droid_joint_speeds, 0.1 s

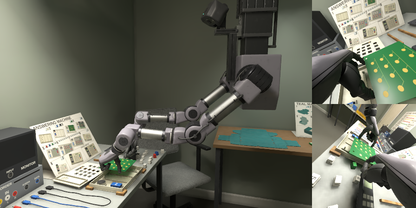R joints 45 -12 47 28 -69 -62, 653 -41 40, 4 8 -100, 44 89 9, 0, tips 33 78 94, 27 111 121, 5 40 64, -11 37 59, -27 36 54. L joints 41 -4 54 10 -58 -1, 698 188 50, -2 -20 -98, -100 7 1, 54, tips 15 1 124, 25 -93 126, 5 -44 74, -11 -40 66, -27 -38 59. Torso joints 618. Base. Camera 321 1264 543, 13 -98 -14, -99 -13 -1

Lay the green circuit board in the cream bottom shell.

[-0.03, 0.00, 0.04, -0.01, -0.02, 0.01, 1.00, 0.000, 0.000, 0.000, 0.000, 0.000, 0.000, 0.000, 0.000, 0.000, 0.000, 0.000, 0.000, 0.000, 0.000, 0.000, -0.02, 0.00, 0.03, 0.00, -0.01, 0.00, 0.44, 0.000, 0.000, 0.000, 0.000, 0.000, 0.000, 0.000, 0.000, 0.000, 0.000, 0.000, 0.000, 0.000, 0.000, 0.000, 0.000, -0.017, 0.029, 0.00]
